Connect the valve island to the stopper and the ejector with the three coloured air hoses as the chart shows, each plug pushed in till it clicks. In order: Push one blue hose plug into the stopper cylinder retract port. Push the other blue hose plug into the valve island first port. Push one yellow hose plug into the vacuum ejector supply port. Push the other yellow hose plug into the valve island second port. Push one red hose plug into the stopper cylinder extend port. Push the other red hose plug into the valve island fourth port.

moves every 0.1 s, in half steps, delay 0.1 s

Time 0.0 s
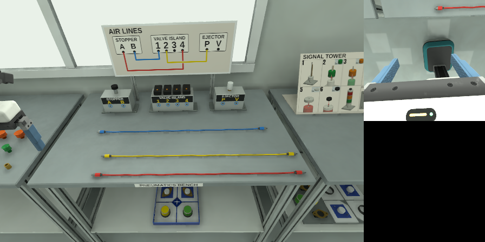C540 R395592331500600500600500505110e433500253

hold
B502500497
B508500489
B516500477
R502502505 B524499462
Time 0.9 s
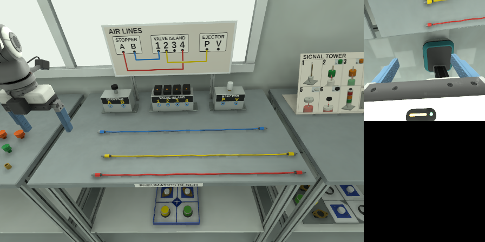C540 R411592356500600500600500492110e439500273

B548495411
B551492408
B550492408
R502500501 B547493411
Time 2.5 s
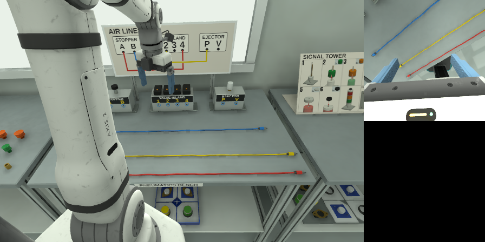C540 R477592401500600499586500449110e465500315

hold
hold
hold
hold
B500500500
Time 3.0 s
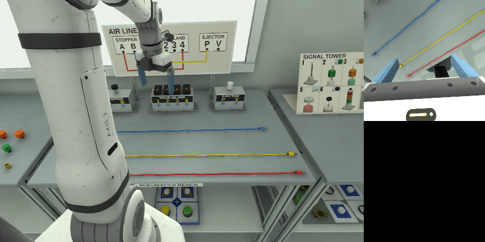C540 R476592401500600499586500449110e465500315

R500504500
R499514497e500516500
R500530500e500532500
R501544503e500542500
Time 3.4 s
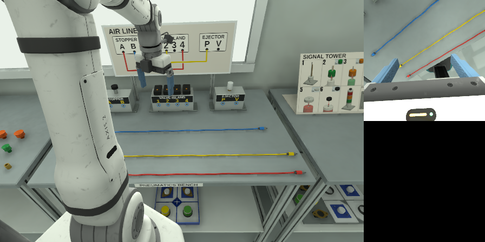C540 R476595401500600499586500449110e465503315

R500550500e500544504
R501552498e501544503
R500546500e500544500
R500542500e500544500
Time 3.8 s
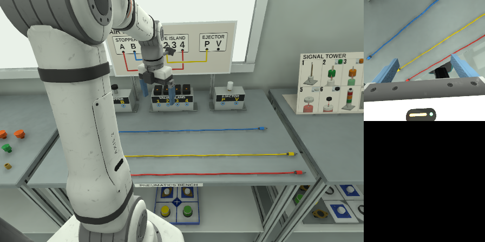C540 R476606401500600499586500449110e465512315

R498544499e500544500
R500544500e500544500
R500542500e500544500
R500542500e500544500
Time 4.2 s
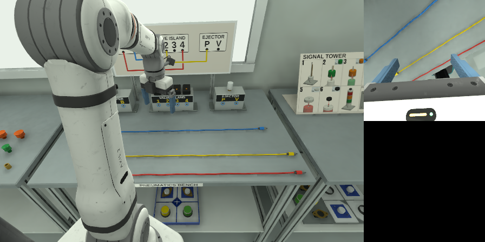C540 R476615401500600499586500449110e466521316

R500542500e500544500
R500542500e500544500
R500542500e500544500
R500538500e499542497
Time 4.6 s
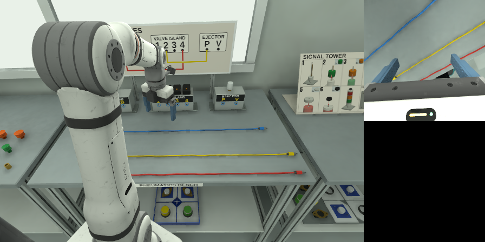C540 R476624401500600499586500449110e466531315

R500528500e500540496
hold
hold
hold
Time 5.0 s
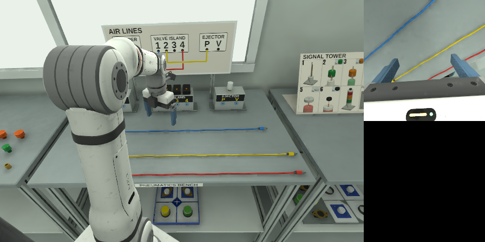C540 R476627401500600500586500449110e465536315

hold
hold
R493504501500492500460
R481506505503482499460
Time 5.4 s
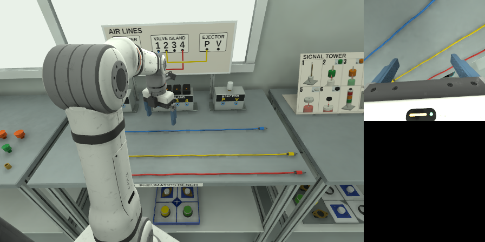C540 R476628401500600499587500451108e465536315

R468510511505474498460
R462512513505468498460
R459512516505464498460
R457512515504464500460
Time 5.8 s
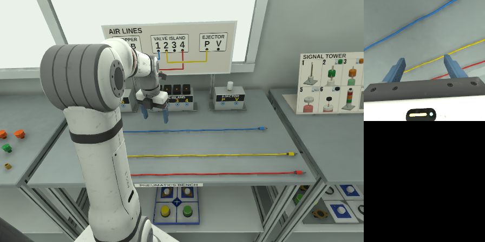C540 R468630404501600503596500471072e464536316

R455512515504464500460
R455514515504462500460
R455514515506462500500
R455512515506462500500
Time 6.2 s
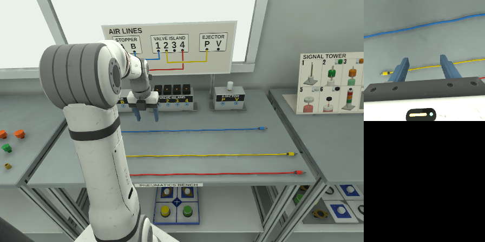C540 R459633407500600507600500498057e462536318

R455512515506464500500
R455512515506464500500
R455512515506462502500
R455512515506462502500
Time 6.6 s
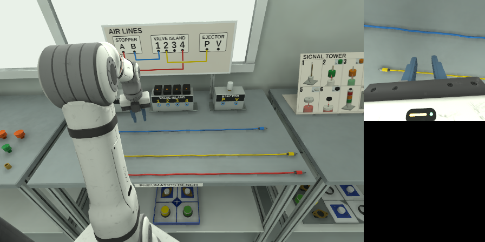C540 R450635410498599511597500525030e460537320

R455512515506464502500
R454512514506464502500
R454512514506462502500
R455512515505462504500
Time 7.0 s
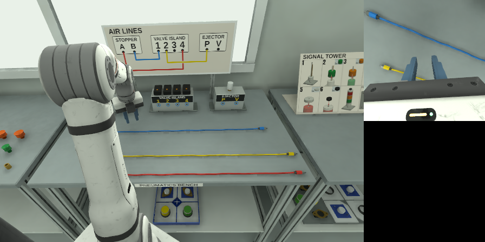C540 R440638414493599513587499550030e458538323

R455512515505464504500
R455512515505464504500
R452512511503462503500
R454512512503462503500
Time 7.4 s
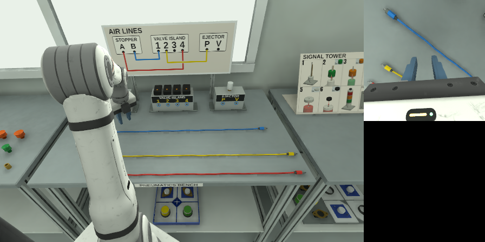C540 R431641416487598513570500571030e455540328

R454512514504462506500
R454512514504464506500
R454512512502464505500
R454512512502464505500
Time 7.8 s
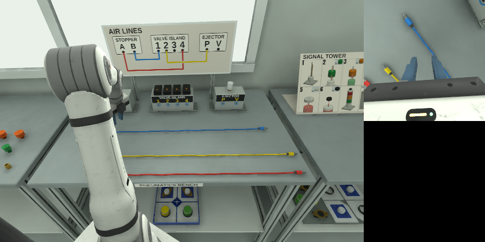C540 R421643419480597511548500588030e452542333

R457514511502464505500
R457514511502466505500
R460518510502468505500
R459518512502470505500
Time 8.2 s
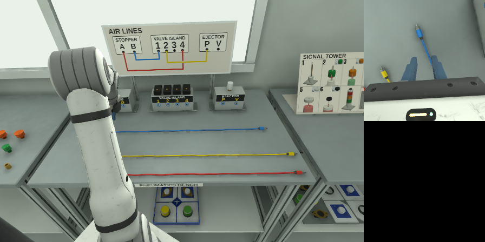C540 R412647422475597506525500597030e449545339

R461518510500472504500
R462518509500474504500
R469516507501478503500
R476512506501482503500
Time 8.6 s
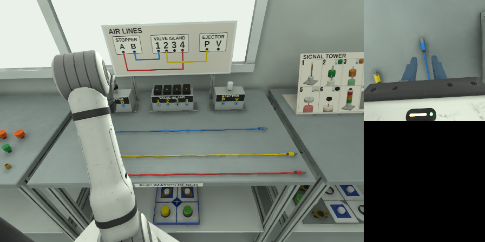C540 R404651424471596502506500600030e446549345

R486506503
R496502500
hold
hold
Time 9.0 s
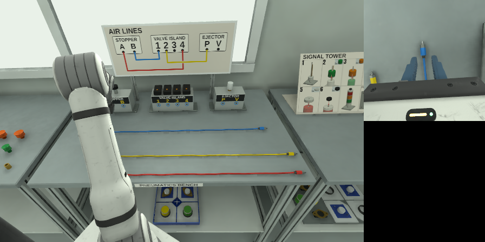C540 R403651424471596501502500600030e445550346

hold
hold
hold
R502498501
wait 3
R486518499500498500500
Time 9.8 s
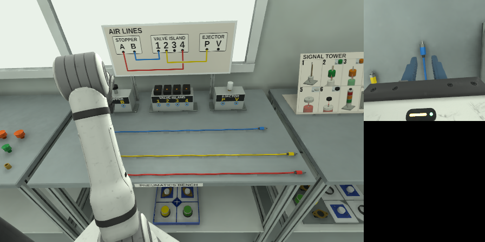C540 R403651424471596501502500600030e445550346

R475536497
R474546496500498500500
R482544497
R490540498
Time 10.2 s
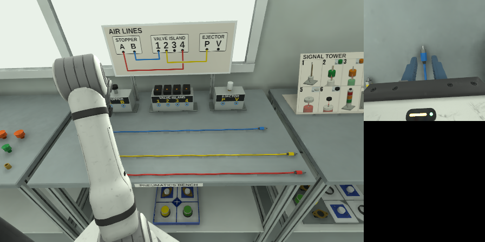C540 R399658424471596500501500600030e442553349

R498534499
R502518501
hold
R500502500
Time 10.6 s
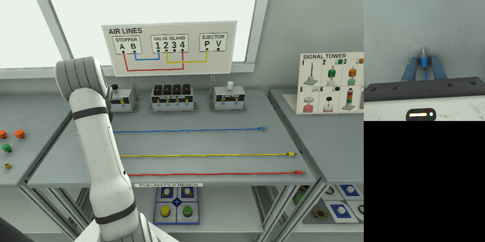C540 R398664423470596500501500600030e441555351

hold
R500502500500500500491
hold
R500500500500500500470
hold
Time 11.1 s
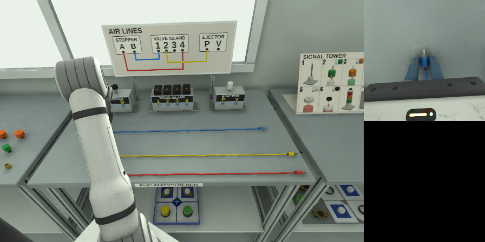C540 R398664423470596500501500600015e441555351

hold
hold
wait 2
R500490500500508500500
R499480502500518500500
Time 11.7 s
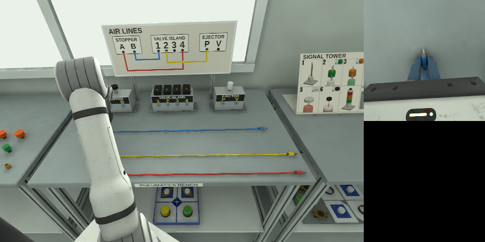C540 R398664423470596500501500600013e442554350

R501468503500526500500
R501464503500532500500
R501460503500536500500
R501458503500538500500
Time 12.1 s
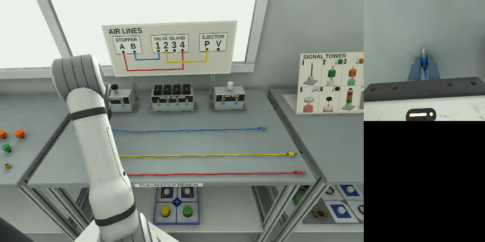C540 R398657424471596506521500598013e443551345

R502464505500538500500
R505474509500536500500
R510484513500532500500
R513490516500530500500
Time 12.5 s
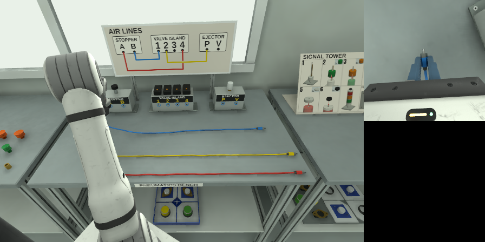C540 R399650426474596514546500589013e444548341

R515496521500530500500
R514502523500530500500
R517504522500528500500
R517504522500528500500
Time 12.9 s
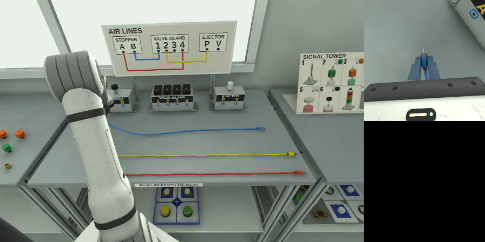C540 R402650430477596519564500576013e444548342

R517502522500528500500
R517502522500528500500
R518502520500528500500
R518502520500528500500
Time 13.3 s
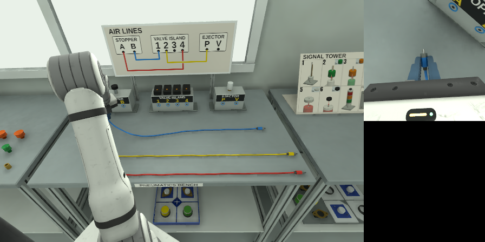C540 R406651434482596523579500562013e444549344

R517504522500528500500
R517504522500528500500
R518504520500528500500
R516502519501528498500
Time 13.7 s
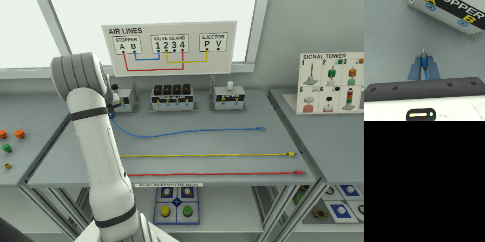C540 R409652439487596526590500544013e444551346

R516502519501528498500
R517502522500528500500
R518502520500528500500
R518502520500528500500
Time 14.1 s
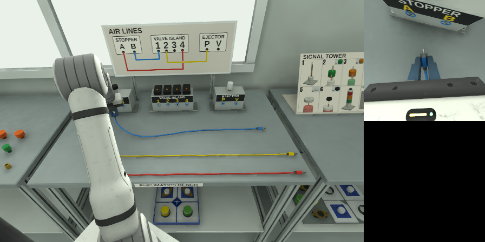C540 R413652443493596528597500525013e444552348

R518502520502528501500
R518504520500528500500
R515502517500524500500
R510502513500518500500
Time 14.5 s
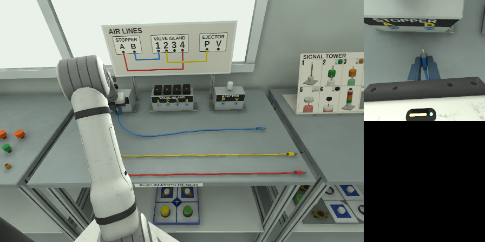C540 R417653447499596529600500505013e443554351

R506500507500510500500
R503500503500504500500
hold
hold
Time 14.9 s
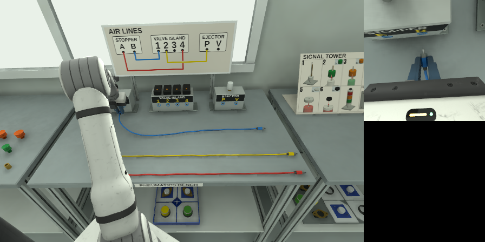C540 R418653449500596530600500499013e443555352

R499498502
R500498517
R500498532
R501500535
R501500529
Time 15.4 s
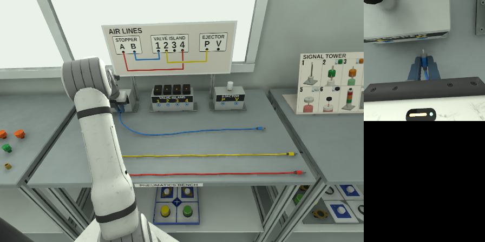C540 R418653453500596529600500499013e443558355

R500498522
R500498517
R500498515
R500500515
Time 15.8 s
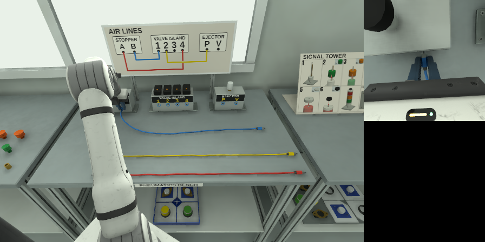C540 R418653457501596529600500499013e443560358

R500500515
R500500515
R500500515
R500500517
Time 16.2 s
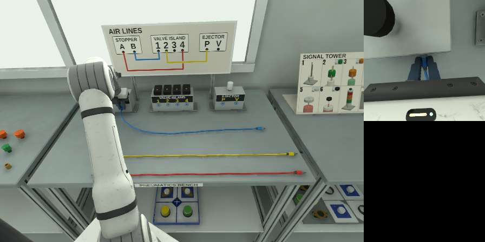C540 R418653458501596528600500499013e443561359

R501500520
hold
hold
R501500503
